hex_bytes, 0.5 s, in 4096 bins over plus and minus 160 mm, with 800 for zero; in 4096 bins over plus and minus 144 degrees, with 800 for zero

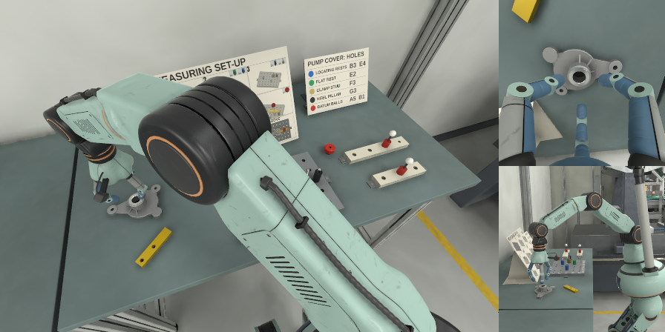R -321 551 349, -1 100 1, -93 -1 37, 57, tips 0 -37 146, 31 18 146, -32 18 147. Base. Head -18 52. Camera 624, 0 79 62, 100 0 0

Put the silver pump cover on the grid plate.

8217AA85180080581D989800800800800800800800800800800800800800800
